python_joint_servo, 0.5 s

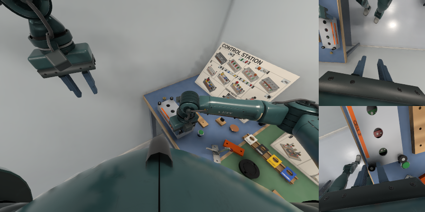R joints 63 35 -87 113 -116 87 54, 370 -98 929, 2 1 -100, 40 -92 0, 27. L joints -28 136 40 121 -54 73 -108, 362 216 1194, -1 0 -100, -34 94 0, 33. Torso joints 506. Base. Head 0 50. Camera 106 0 1429, 64 0 -77, 0 -100 0
right.servo_j([1.092, 0.605, -1.511, 1.968, -2.030, 1.513, 0.950])
right.gripper.move(0.027)
left.servo_j([-0.491, 2.374, 0.705, 2.109, -0.937, 1.279, -1.880])
left.gripper.move(0.033)
torso.move(0.506)
base.move(0.000, 0.000, 0.000)
head.move(-0.001, 0.874)

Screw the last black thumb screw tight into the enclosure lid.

right.servo_j([1.206, 0.611, -1.643, 1.974, -1.976, 1.415, -0.165])
head.move(-0.003, 0.872)
